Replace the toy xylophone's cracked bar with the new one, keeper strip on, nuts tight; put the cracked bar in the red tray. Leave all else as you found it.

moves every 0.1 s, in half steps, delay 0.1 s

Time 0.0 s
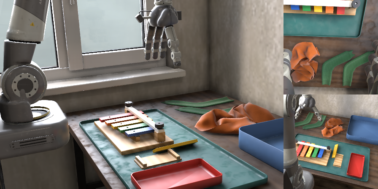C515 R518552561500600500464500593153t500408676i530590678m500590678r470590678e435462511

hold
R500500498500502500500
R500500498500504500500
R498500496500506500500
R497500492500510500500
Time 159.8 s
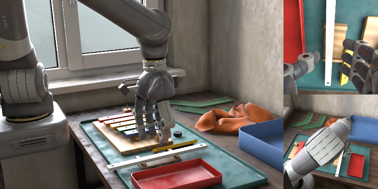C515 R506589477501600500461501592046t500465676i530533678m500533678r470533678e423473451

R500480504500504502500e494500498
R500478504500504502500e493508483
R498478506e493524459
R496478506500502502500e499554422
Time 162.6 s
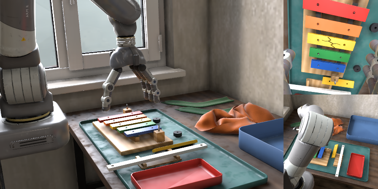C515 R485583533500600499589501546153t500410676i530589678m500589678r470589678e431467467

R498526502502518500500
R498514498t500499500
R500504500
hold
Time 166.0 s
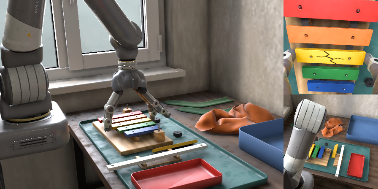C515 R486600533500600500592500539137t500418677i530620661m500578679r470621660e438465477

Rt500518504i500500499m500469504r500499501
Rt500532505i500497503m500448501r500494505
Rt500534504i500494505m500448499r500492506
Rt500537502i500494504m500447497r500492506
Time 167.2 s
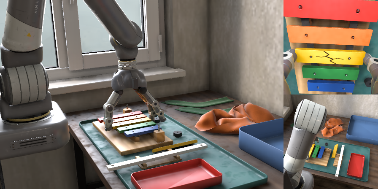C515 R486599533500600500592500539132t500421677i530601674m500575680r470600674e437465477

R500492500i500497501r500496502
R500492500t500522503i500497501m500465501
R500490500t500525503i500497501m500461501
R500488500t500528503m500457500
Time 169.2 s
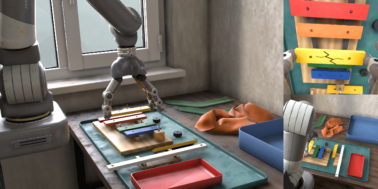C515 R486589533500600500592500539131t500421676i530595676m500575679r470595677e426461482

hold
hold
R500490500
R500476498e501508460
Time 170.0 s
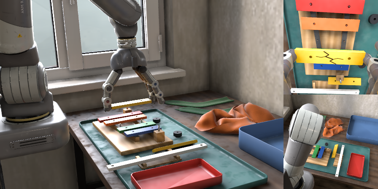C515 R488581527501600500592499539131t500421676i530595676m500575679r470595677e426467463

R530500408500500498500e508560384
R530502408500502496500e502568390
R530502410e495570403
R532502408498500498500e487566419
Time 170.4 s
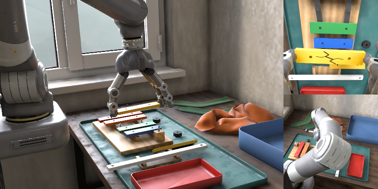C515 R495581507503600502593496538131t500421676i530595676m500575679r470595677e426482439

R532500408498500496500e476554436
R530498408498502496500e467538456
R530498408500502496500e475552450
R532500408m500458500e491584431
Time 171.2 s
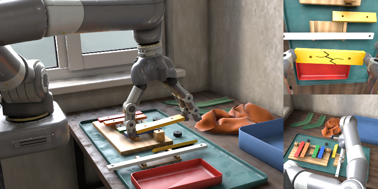C515 R509580466509599505593490536131t500421676i530595676m500575679r470595677e419518411

R534508410498500498500e506582472
R532514418498500498500e503570480
R524530440t500527504m500459501e505556486
R516548465e503548488
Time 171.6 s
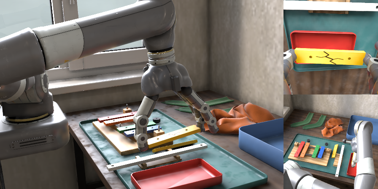C515 R515583449511599506593488536131t500421676i530595676m500575679r470595677e419535406

R507554484e503544490
R502552494498500498500
R500542498e498536496
R500530500t500529503m500457500
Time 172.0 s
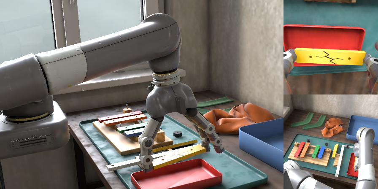C515 R516594446511599505593488535131t500420677i530595676m500575679r470595677e419544404

R500516502
hold
hold
hold
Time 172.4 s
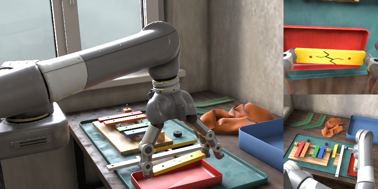C515 R516596446511599504593488536131t500421677i530595676m500575679r470595677e419546404

R500504500
R500508500
R500514500e502518498
R498518500
R498520498e502522500
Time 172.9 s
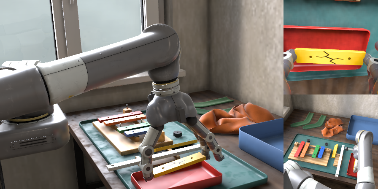C515 R516599446511599505593488536131t500421677i530595676m500575679r470595677e419549404

R500518500
R500514500e504518500
R500510500t500521503m500467502
Rt500507502m500489502
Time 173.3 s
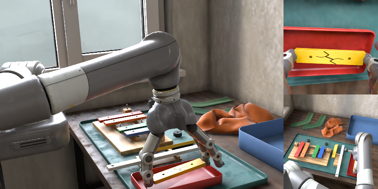C515 R516602446511599505593488536131t500421677i530595676m500575679r470595677e419553404

R500502500t500499500m500501500
Rt500498500m500502500
Rt500497500m500503500
hold
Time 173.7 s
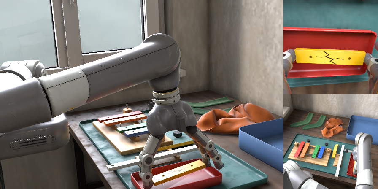C515 R516603446511599504593488536136t500419676i530595676m500577679r470595677e420552404

hold
hold
Rt500500501
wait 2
R500494500
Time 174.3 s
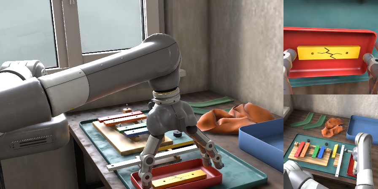C515 R516603446511599504593488536140t500416677i530595676m500579679r470595677e420552404

R500486502
R500476502500500500500t500500499i500511494m500502500r500511494e504492500
R500470500t500498499i500519489m500504500r500517491
R500464502500500502500i500520488m500504499r500519489
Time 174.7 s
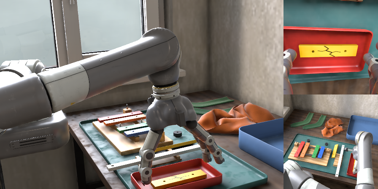C515 R516598446511599504593488536142t500416677i530604672m500581679r470604672e420550404

R500458506498500504500t500495499i500518488m500505499r500516489
R501448510498500506500i500512491r500512491
R501442512497500508500t500494500i500508494m500506500r500510492e527448512
R503440514495500510500t500496500i500504496m500504500
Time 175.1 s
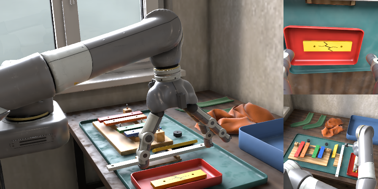C515 R516589448508600503593492536151t500412676i530621660m500586678r470620661e422543405

R503440516495500512500t500497500i500502498m500503500r500503497e535442516
R503450514497500510500
R503466510498500506500i500503497m500501500
R502482504i500503497r500503497
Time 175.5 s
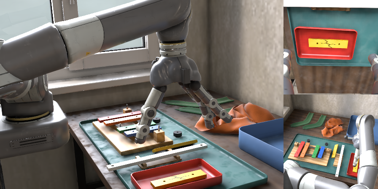C515 R517576451500600500593500536153t500407676i530620661m500590678r470622660e430529408

R502494502500500502500i500503497
hold
R500500500i500503497
R498500502i500506495
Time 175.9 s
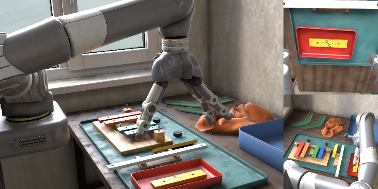C515 R517576451500600500593500536153t500407676i530618663m500591678r470622660e430528409

R501500518
R503500540i500507493
R502500564i500503497e536508506
R501502580500498500500i500502498
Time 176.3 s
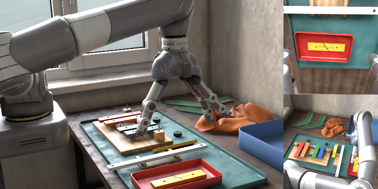C515 R517576459500600500593500536153t500407676i530622659m500591678r470622660e435529410

R504502588
R506502589i500505496r500504496e561510518
R504502590
R502502588502498500500i500502498
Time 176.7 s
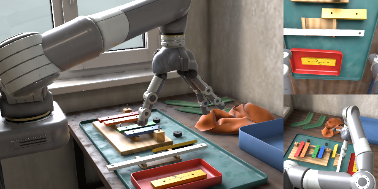C515 R518576477499600499593501537153t500407676i530624658m500591678r470622660e445530413

R502502586r500503497e562510528
R503508580
R502528554
R502546528e524536504
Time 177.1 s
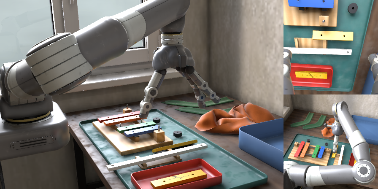C515 R519578495499600499593501538153t500407676i530625657m500591678r470621660e459531419

R501546510r500503497
R500534502
R500516500
Rr500503497
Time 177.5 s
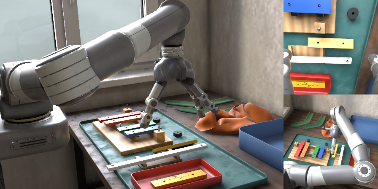C515 R519586497499600500593501537153t500407676i530625657m500591678r470620661e462538419

hold
Rr500503497
Rr500503497
Rr500503497e492480499
Rr500503497e484454501
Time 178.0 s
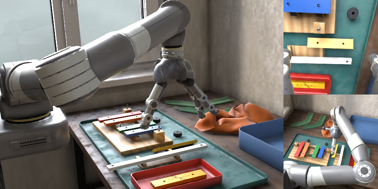C515 R519587497499600500593500538153t500407676i530625657m500591678r470617663e461536419

Re480444503
Re478442504
Re475442508
Rr500506495e475440512
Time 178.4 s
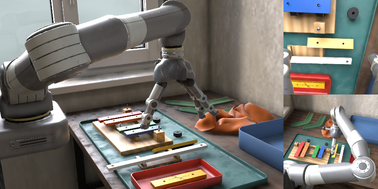C515 R519587497499600500593501538153t500407676i530625657m500591678r470616665e458526420

Re475440514
Re477440516
Rr500505496e477440520
Rr500505496e476440524
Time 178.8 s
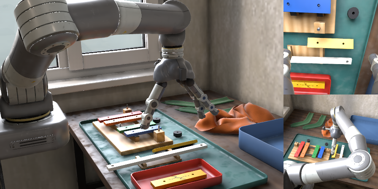C515 R519586497499600500593501538153t500407676i530625657m500591678r470618663e453513424

Rr500505496e476440528
Rr500504496e476440532
Re478442535
Rr500503497e479444537
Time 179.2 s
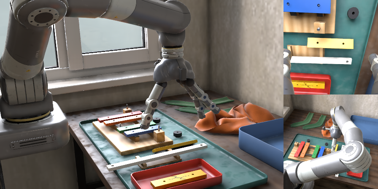C515 R519586497499600500593501538153t500407676i530625657m500591678r470622660e448496433

Re479444541
Rr500503497e479448545
Rr500504496e481450547
Re483452549
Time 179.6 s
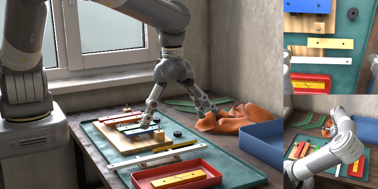C515 R519587497499600500593501538153t500407676i530625657m500591678r470621660e444484443

Re482454551
Re484458553
Re486462555
Re486464555
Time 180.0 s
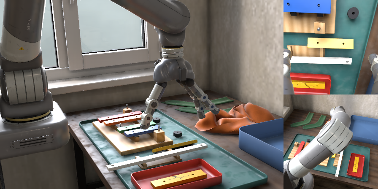C515 R519587497499600500593501538153t500407676i530625657m500591678r470621660e441475455

Re488468555
Re490470555
Re490474553
Re492478552
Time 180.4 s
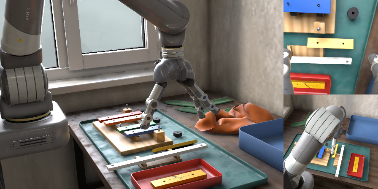C515 R519586497499600500593500538153t500407676i530625657m500591678r470621660e439468467

Re493482550
Re495484546
Re495486544
hold
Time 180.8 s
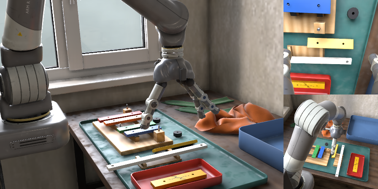C515 R519586497499600500593500538153t500407676i530625657m500591678r470621660e438465477

Re497496516
hold
hold
hold
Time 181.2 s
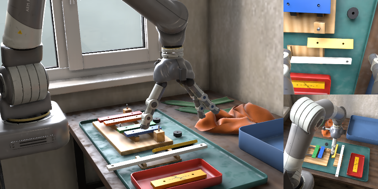C515 R519586497500600500593500538153t500407676i530625657m500591678r470621660e438464479

hold
R500510498
R500522496500498500500m500499500r500503497
R500534496t500504501i500498502m500494502r500502498
R498540494t500501500i500499500m500499500r500503497
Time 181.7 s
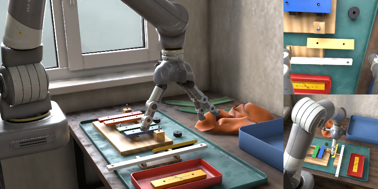C515 R519589496499600500593501538153t500407676i530625657m500590678r470621660e439465478

R498544496t500505502i500498502m500492503r500503497
R498544498500498498500t500500499i500501499m500500499r500505496
R500538498t500504501i500499501m500494502r500504497
R500532496t500500499i500500499m500502498r500505496
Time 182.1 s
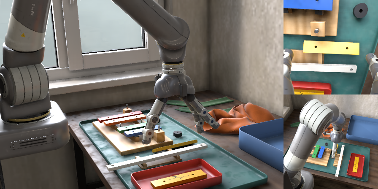C515 R519599496500600500592500539151t500411677i530624657m500585680r470621661e446469474

R502526500t500504502i500500499m500493502r500502498
R500520502t500499499i500504496m500503498r500502498
R500514502i500503497
R500510500i500503497
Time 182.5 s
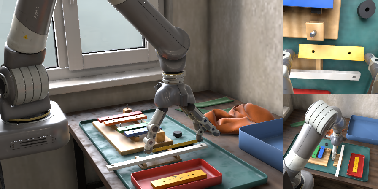C515 R519605495500600500592500539147t500413677i530619662m500583680r470622659e449470472

R500506500
R500502500i500506494r500503497
hold
hold
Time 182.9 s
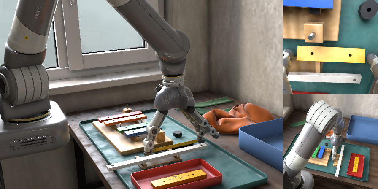C515 R519606495500600500592500539152t500412676i530619662m500587678r470622659e449471472

Rt500502500m500496501r500502498
Rt500508502i500503497m500488503r500500499
Rt500507500i500506495m500493500r500503497
Rt500503499m500498499
Rt500501498m500500498
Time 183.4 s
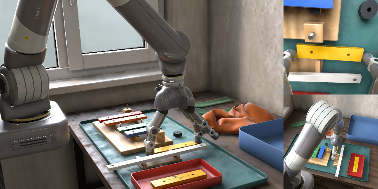C515 R519606495500600500592500539137t500418677i530621660m500578679r470620661e449471472

Rt500501499m500498499
Rt500503500
Rt500506502m500490502r500503497
Rt500516503i500497503m500475503r500500499
Rt500510502i500495505m500483502r500498501
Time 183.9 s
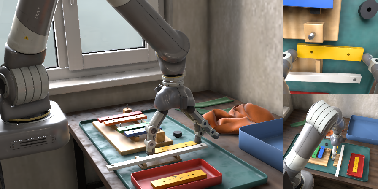C515 R519606495500600500592500539132t500420676i530624657m500575678r470620661e449471472

Rt500505501i500494505m500492501r500499501
R500500498m500495501
R500500498t500504501m500495501
R500496500t500505501m500493501e500500494
